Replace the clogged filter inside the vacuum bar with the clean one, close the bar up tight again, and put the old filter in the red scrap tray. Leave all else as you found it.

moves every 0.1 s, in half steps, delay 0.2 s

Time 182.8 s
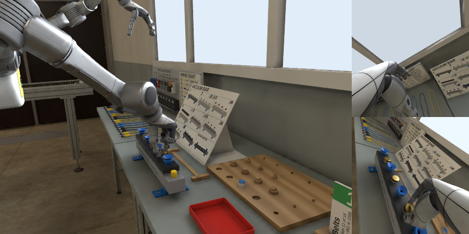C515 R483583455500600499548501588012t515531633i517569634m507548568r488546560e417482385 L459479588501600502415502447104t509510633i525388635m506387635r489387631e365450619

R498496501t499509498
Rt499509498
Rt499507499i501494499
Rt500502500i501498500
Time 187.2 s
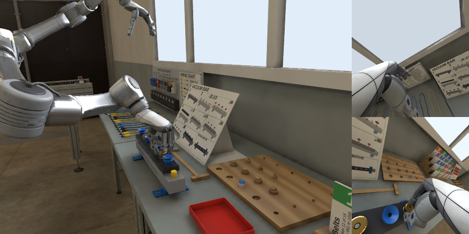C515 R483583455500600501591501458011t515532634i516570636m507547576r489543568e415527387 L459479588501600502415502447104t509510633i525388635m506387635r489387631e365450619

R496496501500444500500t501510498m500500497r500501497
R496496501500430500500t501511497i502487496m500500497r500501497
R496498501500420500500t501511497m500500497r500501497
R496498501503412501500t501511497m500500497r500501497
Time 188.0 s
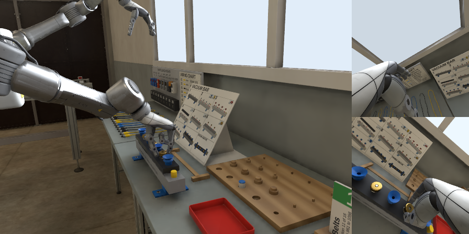C515 R483583455499600499588501548011t515531634i516569636m507547569r489545561e410495379 L459479588501600502415502447104t509510633i525388635m506387635r489387631e365450619

R499496498502442499500t501512497i502488497
R499496498500452500500t501511497
R497498499500456500500t501512497
R496498501500460500500
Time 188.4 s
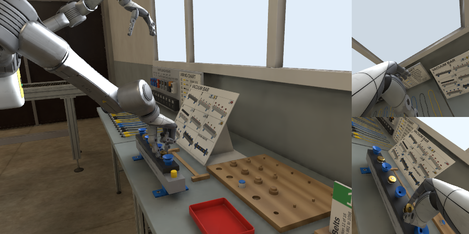C515 R483583455500600500557500582012t515530634i517568635m507548567r489547560e417481385 L459479588501600502415502447104t509510633i525388635m506387635r489387631e365450619

R497496502500468500500
R497496502499482503500
hold
hold
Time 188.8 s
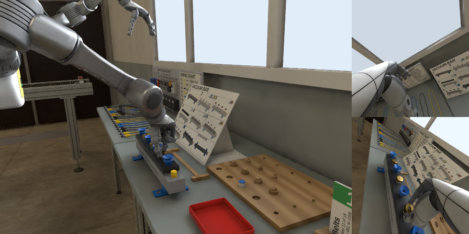C515 R483583455500600500536500593012t515530634i517569636m507548567r489547560e418484386 L459479588501600502415502447104t509510633i525388635m506387635r489387631e365450619

Rt501509498i501491498
Rt500504499i500497499
Rt500500499i500501500
Rt500499500
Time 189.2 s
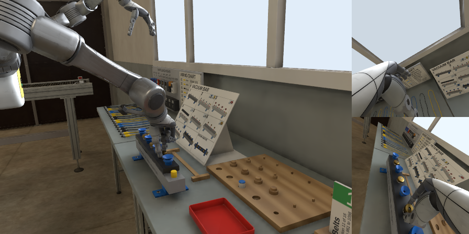C515 R483583455499600500535501594014t515529634i516569636m507548567r489547560e418484386 L459479588501600502415502447104t509510633i525388635m506387635r489387631e365450619

Ri500501500
Ri500501500
R496498501t500498500i500503500
Rt499495500i500507500m500499503r500499503
Rt499494500i500506500m500498507r500497506
Rt500498500m499499509r500497507
Rm499499507r500498507
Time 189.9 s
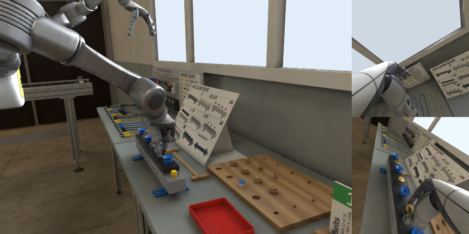C515 R483583455499600500535501594020t514525634i516575636m507548569r489546562e418484386 L459479588501600502415502447104t509510633i525388635m506387635r489387631e365450619

Rt500502500m500501506r500499505
R497498499499502498500m500500502
R497498499499514498500m500500502r500500502
R497498499500526500500m500500501
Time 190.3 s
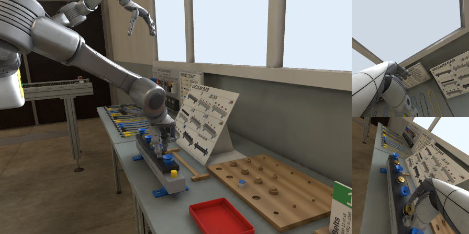C515 R483583455499600500535501594022t514524634i517577636m507547578r489543570e418484386 L459479588501600502415502447104t509510633i525388635m506387635r489387631e365450619

R499496498500538500500
R498496501500542500500m500501501
R493498505502544499500e485516486
R493498505501552497500
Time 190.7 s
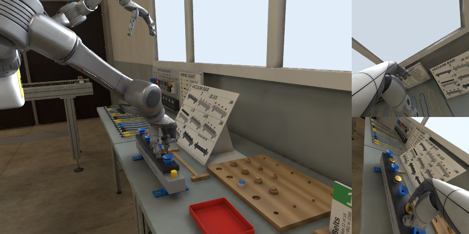C515 R483583455499600499553502585021t514525634i517577636m507547579r489543571e417481385 L459479588501600502415502447104t509510633i525388635m506387635r489387631e365450619

R493500500501560497500
R497498499501570497500
R499498498502582499500
R500496500501592497500
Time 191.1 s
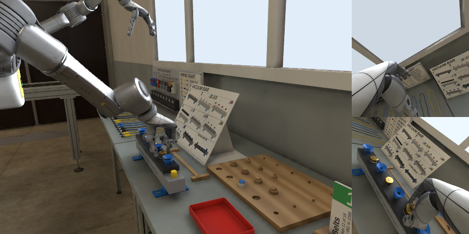C515 R483583456499600499581502559021t514525634i517577636m507547580r489543571e412490381 L459479588501600502415502447104t509510633i525388635m506387635r489387631e365450619

R498498501499594498500
R498498501499590498500
R497498502497582499500
R497498502498572501500
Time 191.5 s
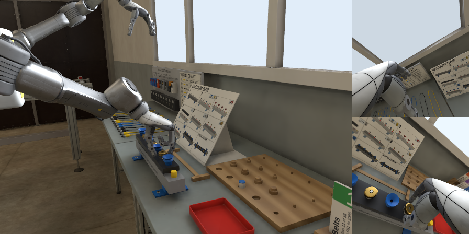C515 R483583455499600501600501500021t514525634i517577636m507547580r489543571e412512381 L459479588501600502415502447104t509510633i525388635m506387635r489387631e365450619

R495498503498556501500e534558542
R496498501497540502500e533528533
R496498501497522502500
hold
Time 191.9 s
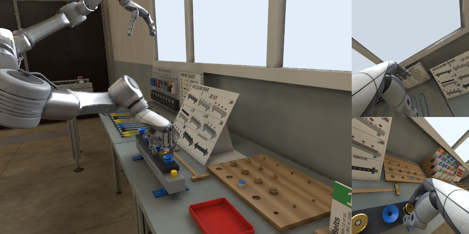C515 R483583456500600502589501455021t514525634i517577636m507547580r489543571e417523388 L459479588501600502415502447104t509510633i525388635m506387635r489387631e365450619

hold
hold
Rt501503500i500497500
Rt501506500i500494500
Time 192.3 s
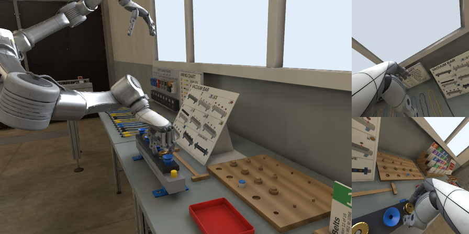C515 R483583456499600501586501449021t514525634i517577636m507547580r489543571e419524389 L459479588501600502415502447104t509510633i525388635m506387635r489387631e365450619

hold
Rt501505500i500494500
Rt501504500i500499500
Rt501504500
R497496499499496498500t500502499i500494498
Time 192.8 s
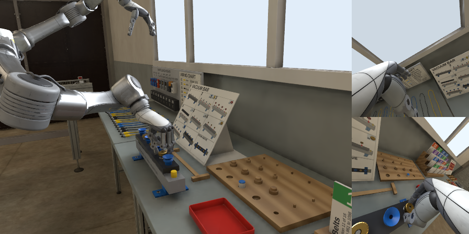C515 R483583456499600501586501449012t515531635i517572636m507547580r489543571e419524389 L459479588501600502415502447104t509510633i525388635m506387635r489387631e365450619

R497496499499484498500t500506498i501489497m500500498r500500498
R497498499500468500500t501510497i502485496m500500496r500500497
R496496501500450500500t501511497r500500497e480446470
R496496501502436499500t501511497m500500497r500500497
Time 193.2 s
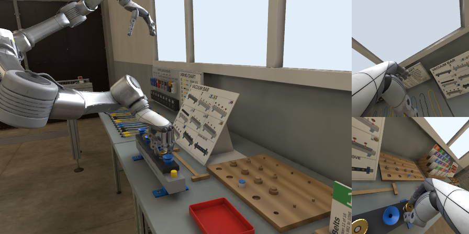C515 R483583455499600500591501459011t515532634i516571635m507547578r489544570e417521387 L460479588501600502415502447104t509510633i525388635m506387635r489387631e365450619

R496496501502422499500t501511497m500500497r500500497
R497496499503412501500t500511497m500500497r500500497
R498496501503406501500t500511497m500500497r500501497e489392488
R498496501503406501500t500511497m500500497r500501497
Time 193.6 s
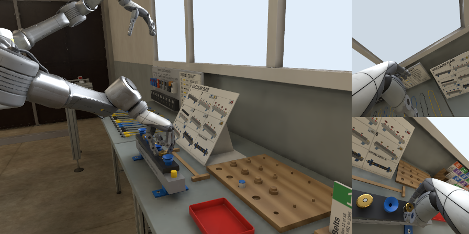C515 R483583455499600499599501510011t516532634i517570635m507548574r489544566e412504380 L459479588501600502415502447104t509510633i525388635m506387635r489387631e365450619

R497496502502414499500t500511497m500500497r500501497
R497496502503424501500t501511497m500500497r500501497
R498496501503436501500t501511497i501489497m500500497
R499494498502448499500t501512497m500501497r500501498
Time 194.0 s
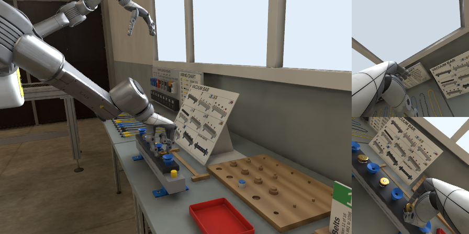C515 R483583455499600499576502565011t515531634i517569635m507548570r489545562e414485382 L459479588501600502415502447104t509510633i525388635m506387635r489387631e365450619

R499496498502454499500t501512497r500501499
R499498498500458500500t501513497
R496496501500460500500t501512497
R497496502500466500500t501512497
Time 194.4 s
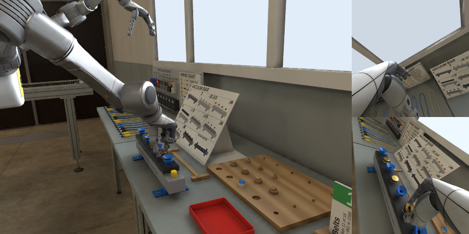C515 R483583455500600500549500587012t515531634i516569635m507549568r489546560e418480386 L459479588501600502415502447104t509510633i525388635m506387635r489387631e365450619

R497496502499478503500t501512497
Rt501512497
Rt501513497
R497496502500500500500t501512497
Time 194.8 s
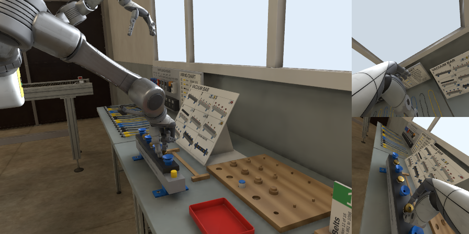C515 R483583455499600500535501594012t515531634i516569635m507549567r489546560e419482387 L459479588501600502415502447104t509510633i525388635m506387635r489387631e365450619

Rt501512497
Rt501512497
Rt500508498i501493498
Rt500502500i500498500
Rt500499500i500501500
hold
Rt500500499i500501500
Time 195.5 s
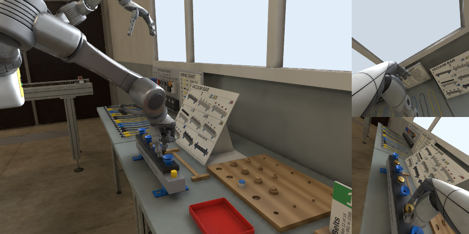C515 R483583455499600500535501594015t515529635i516570635m507549567r489546560e419482387 L459479588501600502415502447104t509510633i525388635m506387635r489387631e365450619

Rt500500499i500501500
Rt500497500i500504500
Rt499495500i500505500m500499505r500498504
Rt499496500i500505500m500499506r500497507
Rt500498500m500500506r500497507
R497498499499504498500m500500507r500499506
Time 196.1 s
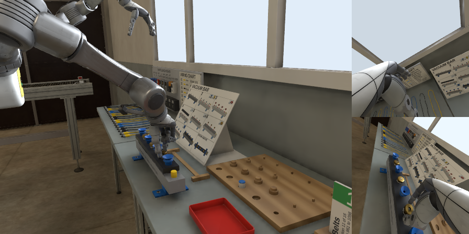C515 R483583455499600500535501594021t514524634i516575635m507548571r489544564e419482387 L459479588501600502415502447104t509510633i525388635m506387635r489387631e365450619

R499498498499518498500t500501500m500500506r500500504
R499498498500530500500m500500502r500501503
R497498499500538500500m499500502
R496498501500542500500r500500501
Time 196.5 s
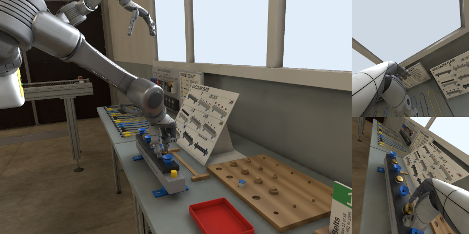C515 R483583455499600499545501589021t514524634i516577635m507547578r489543570e418480387 L459479588501600502415502447104t509510633i525388635m506387635r489387631e365450619

R492498503500542500500
R492500503502548499500m500500501e482534481
R494500502501558497500
R496500498501566497500
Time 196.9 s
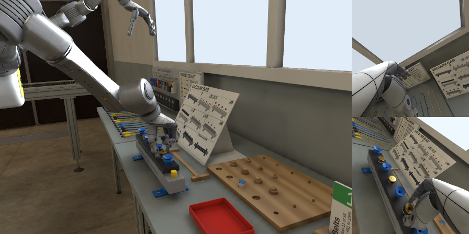C515 R483583455498600499569502572021t514525634i516577635m506547579r489543571e416481384 L459479588501600502415502447104t509510633i525388635m506387635r489387631e365450619

R498496501501578497500
R498498501501590497500
R498498501499594498500
R497498499500590500500
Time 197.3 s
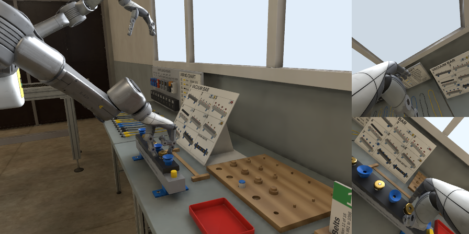C515 R483583455499600500597501526021t514525634i516577635m507547580r489543571e413494381 L459479588501600502415502447104t509510633i525388635m506387635r489387631e365450619

R496498501500584500500
R496500501497574499500e533588538
R494498502496558501500
R496498501497542502500
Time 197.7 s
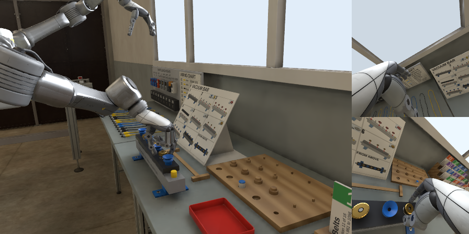C515 R483583455500600502594501467021t514525634i516577635m507547580r489543571e417514384 L459479588501600502415502447104t509510633i525388635m506387635r489387631e365450619

R496498501497522502500
R497498499498508501500
hold
hold
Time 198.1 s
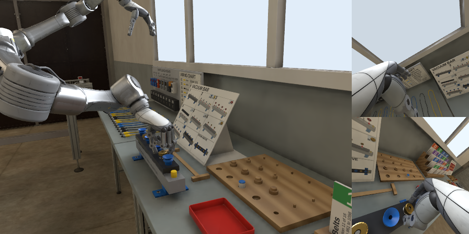C515 R483583456500600501586501450021t514525634i516577635m507547580r489543571e420520388 L459479588501600502415502447104t509510633i525388635m506387635r489387631e365450619

R496498501498500501500t500501500i500498500
Rt501504500i500495500
hold
Rt501504500i500495500
Rt501503500i500495500
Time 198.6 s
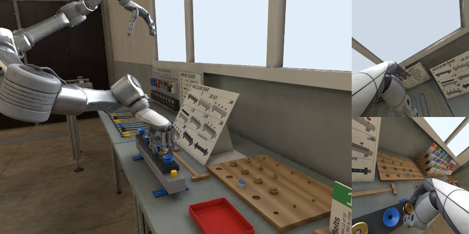C515 R483583456499600500586501450018t515527634i517574636m507547580r489543571e420520389 L459479588501600502415502447104t509510633i525388635m506387635r489387631e365450619

Rt501503500i500499500
Rt501503500
Rt501503500
Rt500502500i500494499
Rt500505499i501489498m500500498r500500498
Rt501509497i502485496m500500496r500500497
Rt501510497i502487496r500500497
R496498501500498500500t501511497i502487496m500500497r500500497
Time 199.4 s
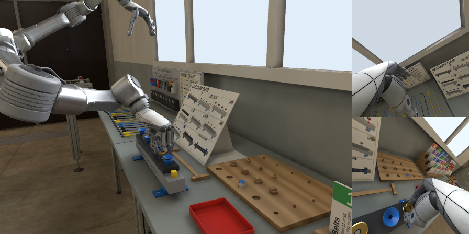C515 R483583455499600500586501450012t515531634i517571636m507547579r489543570e420520388 L459479588501600502415502447104t509510633i525388635m506387635r489387631e365450619

R496498501500486500500t501511498i501487497m500500497r500500497
R496498501500470500500t501511498m500500497r500500497
R496498501502452499500t500510498m500500497r500501497
R497498499502436499500t501510497m500500497r500501497
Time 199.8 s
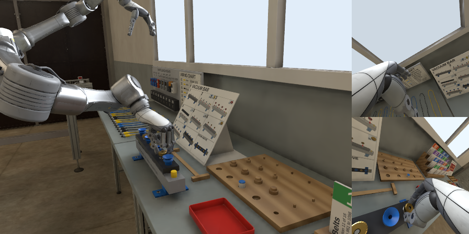C515 R483583455499600500589501455011t516532634i517570636m507547574r489543566e418517387 L459479588501600502415502447104t509510633i525388635m506387635r489387631e365450619

R497498499502422499500t500510497m500500497r500501497e475412471
R497498499500414500500t500510497m500500497r500501497
R497498499500406500500t500511497m500501497
R497500499503406501500t500511497r500501498
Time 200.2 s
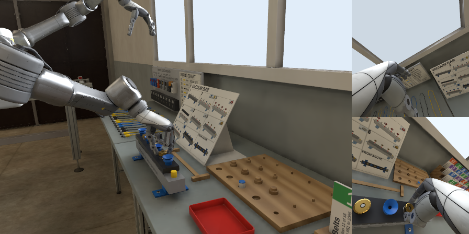C515 R483583455499600500600501500011t515532634i516570636m507548571r489545562e414500381 L459479588501600502415502447104t509510633i525388635m506387635r489387631e365450619

R496498501503414501500t500511497r500502499
R497498499503426501500t500511497
R498498501503436501500t500511497
R499496498502446499500t500511497
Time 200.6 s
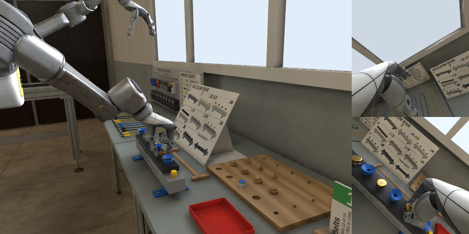C515 R483583455499600499581502559012t515531634i516570636m507548568r489546560e414484383 L459479588501600502415502447104t509510633i525388635m506387635r489387631e365450619

R499498498502454499500t501512497i502489497
R499498498500458500500t501512497
R497498502498460501500t500512497
R497496502498464501500t500512497
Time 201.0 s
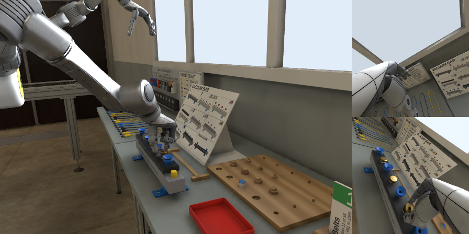C515 R483583455500600500554500584012t515531634i517569636m507548568r489547560e418479387 L459479588501600502415502447104t509510633i525388635m506387635r489387631e365450619

R497496502501476502500t500512497
R497496502501488502500t500512497
Rt500512497
Rt500512497
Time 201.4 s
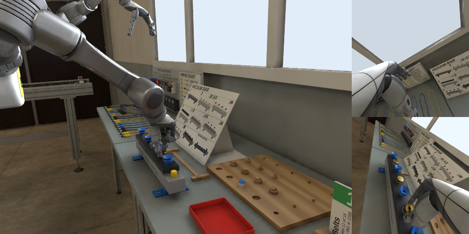C515 R483583455500600500535500594012t515531634i517569636m507548568r489547560e419481387 L460479588501600502415502447104t509510633i525388635m506387635r489387631e365450619

Rt500509498i501491498
Rt500504499i500497499
Rt500500499i500501500
Rt500499500
Ri500501500
Rt500499500i500501500
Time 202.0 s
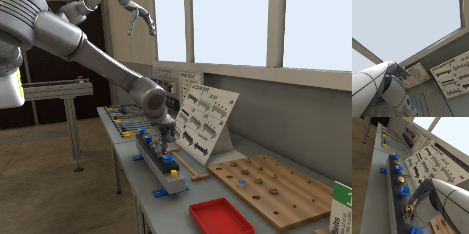C515 R483583455499600500535500594015t515528634i517570636m507548568r489547560e420481387 L459479588501600502415502447104t509510633i525388635m506387635r489387631e365450619

Rt500498500i500503500
Rt499495500i500507500m500500502r500499503
Ri500506500m500499506r500499505
Rt500498500m500500506r500499506
R497498499499502498500m500500507r500499506
R497498499499514498500t500501500m500500506r500499505
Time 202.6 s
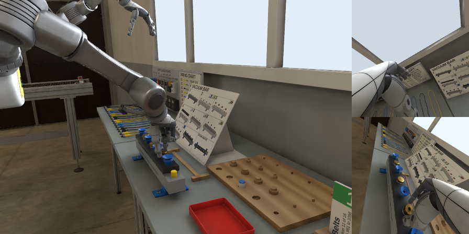C515 R483583455499600500535500594023t514524634i517577636m507548573r489546565e420481387 L459479588501600502415502447104t509510633i525388635m506387635r489387631e365450619

R497498499500528500500m500500502r500498504
R499498498500536500500m500500502
R497498499500540500500m500500502
R495498503500540500500m500500502r500500501
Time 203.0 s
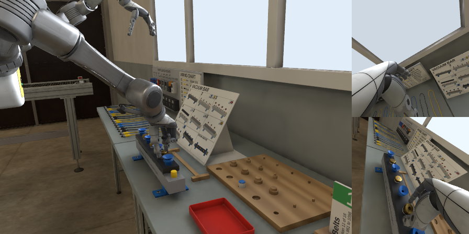C515 R483583455499600499549501587022t514524634i517577636m507548577r489544570e418479387 L459479588501600502415502447104t509510633i525388635m506387635r489387631e365450619

R493498505502544499500m500500502
R494500502501550497500
R494502499501556497500e485542481
R497500499502566499500
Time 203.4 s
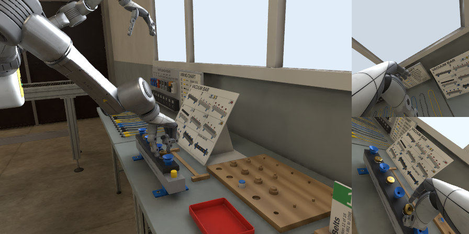C515 R483583455498600499574502568022t514524634i517577636m507547580r489544571e416481384 L459479588501600502415502447104t509510633i525388635m506387635r489387631e365450619

R497496499502582499500
R498494501501592497500
R498496501499594498500
R497498502497588499500
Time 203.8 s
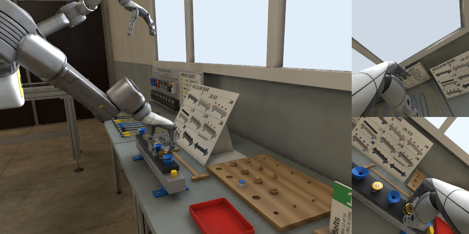C515 R483583455499600501598501519022t514524634i517577636m507547580r489544571e414492382 L459479588501600502415502447104t509510633i525388635m506387635r489387631e365450619

R496500501498580501500
R494500502498566501500
R494498502497550502500
R495498503496534501500
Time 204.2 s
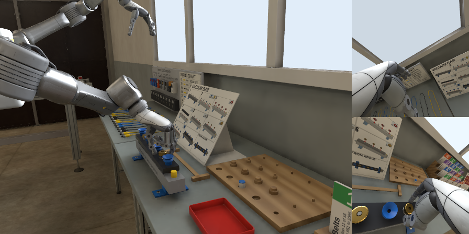C515 R483583455500600502593501463022t514524634i517577636m507547580r489544571e418511385 L460479588501600502415502447104t509510633i525388635m506387635r489387631e365450619

hold
hold
R496498501498500501500
hold
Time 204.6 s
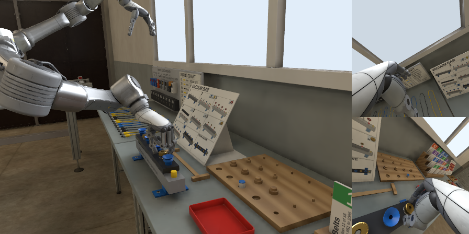C515 R483583456500600501586500450022t514524634i517577636m507547580r489544571e421517388 L459479588501600502415502447104t509510633i525388635m506387635r489387631e365450619

hold
hold
hold
R498498501
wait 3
Rt501503500i500496500
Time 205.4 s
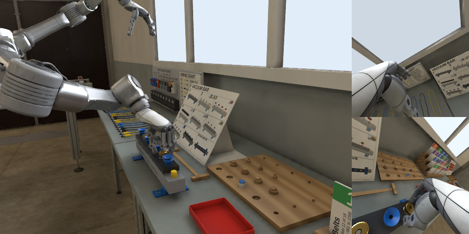C515 R483583456499600500586501450022t514524634i517577636m507547580r489544571e421517389 L459479588501600502415502447104t509510633i525388635m506387635r489387631e365450619

Rt501505500i500494500
Ri500494499
Rt501504500i500494499
Rt501503500i500499499
Rt501503500
Rt501504500
